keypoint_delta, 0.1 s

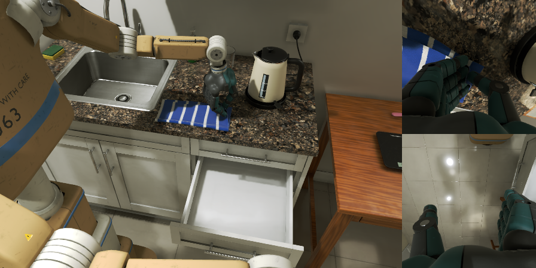R 103 752 167, 0 100 0, 20 0 98, 156, tips 0 -96 181, 43 93 184, 14 93 184, -14 93 184, -43 93 184. L 93 835 1011, 13 99 4, 94 -14 31, 0, tips 0 9 179, 43 -12 183, 14 -12 183, -14 -12 183, -43 -12 183. Camera 1784, 0 71 71, 100 0 0

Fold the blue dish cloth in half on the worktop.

R500500500500501500500500500 L505499501511499505491502498t500513501i500494500m500494500r500494500l500494500
